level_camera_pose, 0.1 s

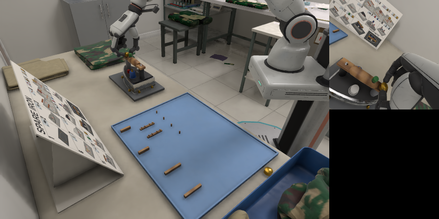R -189 420 965, 0 100 0, -81 0 -59, 13, tips 24 42 154, 25 89 157, 9 63 98, -14 59 88, -31 58 79. Base. Camera 551, -1 61 79, 100 2 0
R453605491500600500419500441013t500500500i500500500m500500500r500500500l500500500 B500500500

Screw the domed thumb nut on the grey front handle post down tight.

Rt491500500i509500500r500500499
